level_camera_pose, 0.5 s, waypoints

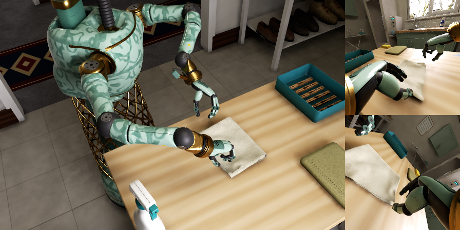R 109 780 522, 17 98 -5, 95 -15 29, 14, tips 13 20 104, 13 59 105, 5 36 62. L 61 765 705, -15 76 -63, -96 4 27, 28, tips 13 -19 105, 20 -60 105, 5 -60 106. Camera 1626, -4 73 68, 100 6 0
R527695381517598495595485529014t500500500i500500500m500500500 L515691426485576437404504527028t500500500i500500500m500500500

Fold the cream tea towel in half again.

L516692434453576456432500573030t500501500i500498500m500499500
